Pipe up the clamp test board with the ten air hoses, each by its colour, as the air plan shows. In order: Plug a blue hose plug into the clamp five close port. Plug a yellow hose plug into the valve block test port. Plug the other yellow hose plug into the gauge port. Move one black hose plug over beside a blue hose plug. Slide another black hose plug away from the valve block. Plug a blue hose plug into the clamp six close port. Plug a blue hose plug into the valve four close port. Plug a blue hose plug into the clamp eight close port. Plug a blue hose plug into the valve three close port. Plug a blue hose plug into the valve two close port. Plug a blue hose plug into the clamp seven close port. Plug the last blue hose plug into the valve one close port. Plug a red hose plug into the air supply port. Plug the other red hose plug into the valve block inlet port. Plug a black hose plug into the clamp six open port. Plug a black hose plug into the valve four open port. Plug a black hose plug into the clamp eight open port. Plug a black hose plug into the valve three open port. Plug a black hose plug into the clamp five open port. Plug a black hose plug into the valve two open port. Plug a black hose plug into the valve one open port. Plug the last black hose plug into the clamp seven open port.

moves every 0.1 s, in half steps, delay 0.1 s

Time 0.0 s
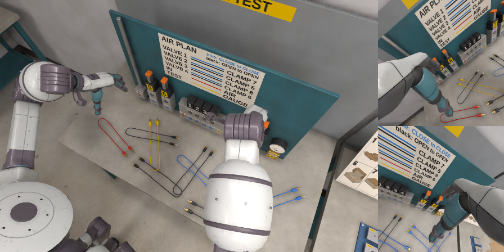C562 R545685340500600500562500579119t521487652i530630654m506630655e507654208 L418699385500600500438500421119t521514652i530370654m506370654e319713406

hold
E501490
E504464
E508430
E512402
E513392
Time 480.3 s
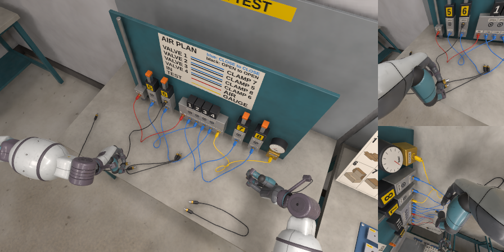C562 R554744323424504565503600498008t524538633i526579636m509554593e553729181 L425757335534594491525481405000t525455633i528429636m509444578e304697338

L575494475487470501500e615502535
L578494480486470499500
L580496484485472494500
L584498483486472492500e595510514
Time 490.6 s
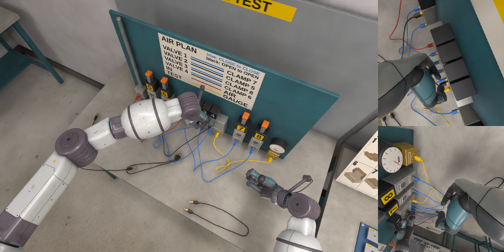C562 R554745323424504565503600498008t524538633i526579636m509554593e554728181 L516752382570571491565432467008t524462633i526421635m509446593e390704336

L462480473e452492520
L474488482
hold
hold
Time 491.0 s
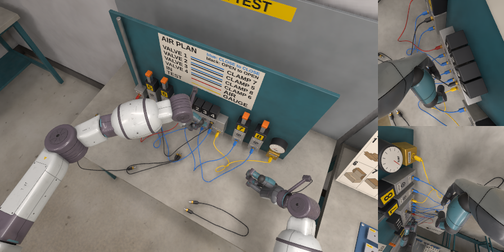C562 R554744323424504565503600498008t524538633i526579636m509554593e554729181 L510748379570571491565432467008t524462633i526421635m509446593e383703339

L502502499
R499502498
R494504489500496496500 L493498495
R490508478499490489500 L488496491497500499500
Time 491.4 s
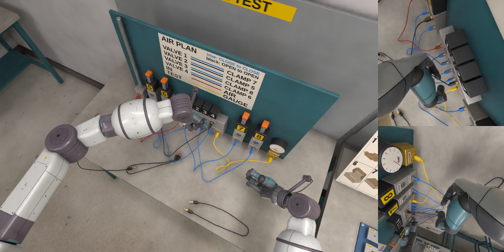C562 R554745322424505564504600498008t524538633i526579636m509554593e554729180 L510749378570571491565432467008t524462633i526421635m509446593e383703339

R485510469497482481500 L481492486496498497500
R483510464496478477500 L478490480496498497500
R481512465498476476500 L475492479496498497500
R479516466496476477500 L478492480494498497500
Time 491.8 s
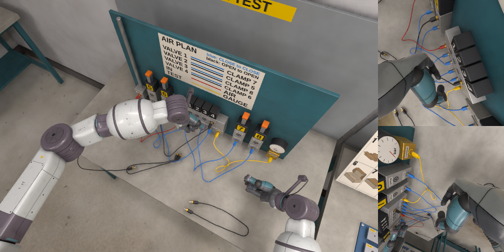C562 R551748315417517553519598498008t524538633i526579636m509554593e554726177 L506747375571570490564430469008t524462633i526421635m509446593e377704341

R480516468495476475500 L478492480
R481514469495476475500 L477490478495500496500
R480512472498476476500 L474490478495500496500
R478514473496476477500 L474490478494498497500
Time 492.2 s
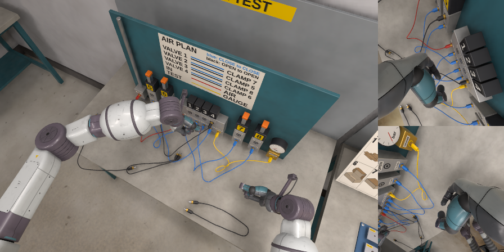C562 R546752308414533539536593501008t524538633i526579636m509554593e555724175 L501745370573567489563427472008t524462633i526421635m509446593e370706342

R478514473495476475500 L476490477494498497500e469498506
R478514473495476475500 L478492476494498497500
R478514476498476476500 L477490478494498497500
R479516478496476477500 L479492478493498495500
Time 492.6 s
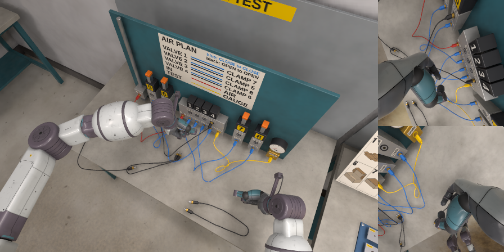C562 R542755302416548524551586506008t524538633i526579636m509554593e556722174 L496743365575565488561425477008t524462633i526421635m509446593e364707343

R481514478495476475500 L479492482492498493500
R484512479495478475500 L480492484490498494500
R483512482498478476500 L485494490492498493500
R482514485498476476500 L490498494492500490500
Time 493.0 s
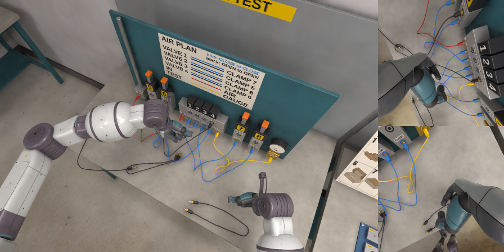C562 R539759297423563509563576513008t524538633i526579636m509554593e556721174 L493741362578561486558421482008t524462633i526421635m509446593e358709344

R484514488499476478500 L495502496494502489500
R485514493504476482500 L496502500496502489500
R485514493510474485500e501494486 L496504500496502489500
R485514490515472490500 L495504498495502487500
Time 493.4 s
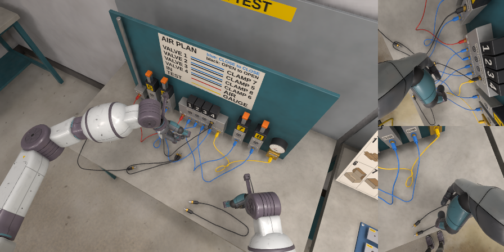C562 R536762295431573498570566527008t524538633i526579636m509554593e556720173 L492741362582554483552416484008t524462633i526421635m509446593e353713344

R486512492516472491500 L496500497495502487500
R485514493517472493500 L495500498496502489500
R484516495517474493500 L496504500496502489500
R480516497518474492500 L497504499496502489500
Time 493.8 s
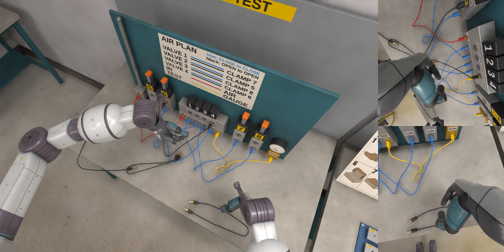C562 R533765293437577494566558548008t524538633i526579636m509554593e556720168 L491741361586546481544411486008t524462633i526421635m509446593e349717343

R478516498518472492500 L496504497495502487500
R478514498519472492500 L496504497495502487500
R480514502517474493500 L495504498496502489500e476514497
R478512505517474493500 L496502500496502489500
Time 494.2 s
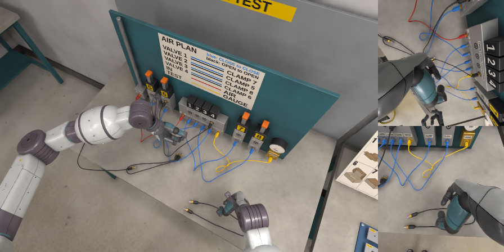C562 R529768293443582492558547567008t524538633i526579636m509554593e555721164 L491742360590538478536408489008t524462633i526421635m509446593e345720342

R476514506517474493500 L496504500496502489500
R476514506519472492500 L496504500495502487500
R475516505518472492500e499500489 L497506499497502486500
R475512505518472490500 L497508499496502489500
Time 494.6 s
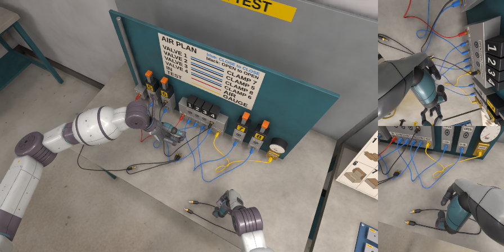C562 R524771294450586491545535582008t524538633i526579636m509554593e555723162 L490742360592530476528405491008t524462633i526421635m509446593e341724341

R472512506516474491500 L499504498496502489500
R471512509517474493500 L497504499496502489500
R471516509517474493500 L499508498495502487500
R474516510517472493500 L498508501495502487500
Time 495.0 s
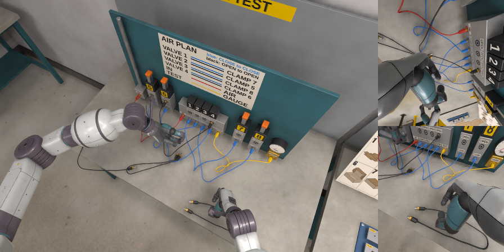C562 R519774296457590492530522593008t524538633i526579636m509554593e554724162 L490743360594521474520402493008t524462633i526421635m509446593e338729340

R472514511518472492500 L498508501495502487500
R472514511518472492500 L496508502498502488500
R471514514517474493500 L498508501498502488500
R472514515517474493500 L498508501496502489500
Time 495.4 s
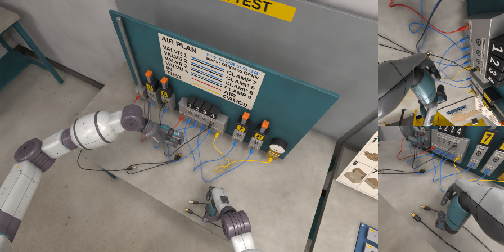C562 R513777298464593496512509599008t524538633i526579636m509554593e554727162 L490744360595512472512401495008t524462633i526421635m509446593e335734338

R474514514515476494500 L501508502494502489500
R477512512513478495500 L501508502497500490500
R483508511511484496500 L500504500498500492500
R489504508507488496500 L499504498499500494500
